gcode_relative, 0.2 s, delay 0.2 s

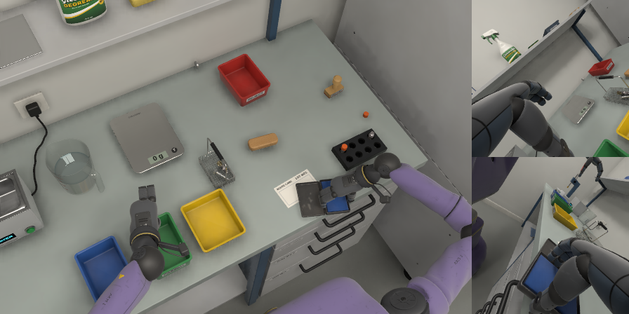R 455 -360 20, 2 7 -100, 38 92 7, 67, tips 16 -3 106, 26 80 107, 7 80 107. L 581 151 253, 43 -13 -89, -85 26 -45, 83, tips 16 11 104, 26 -92 107, 7 -92 107. Camera 78 245 1393, 41 -26 -87, -49 -87 4

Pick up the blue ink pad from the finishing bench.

T1 G91 G1 X0.1 Y-0.4 Z0.4 A0.0 B0.0 C0.0 S73.3
T1 M100 (thumb) -0.3 -7.9 -1.3
T1 M100 (index) 0.0 7.4 -0.1
T1 M100 (middle) 0.0 5.9 -0.1
